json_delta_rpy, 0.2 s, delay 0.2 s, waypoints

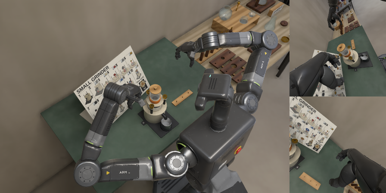R 408 -218 1092, 1 0 -100, 100 8 1, 70, tips 15 4 125, 24 89 126, 6 89 126, -10 40 66, -22 39 59. L 368 154 1108, 0 0 -100, -40 92 0, 40, tips 15 -19 124, 24 -74 125, 6 -74 125, -10 -40 66, -21 -40 59. Base. Camera -160 529 2078, 44 -37 -82, -65 -76 -1

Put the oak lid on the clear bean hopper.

{"done": true}
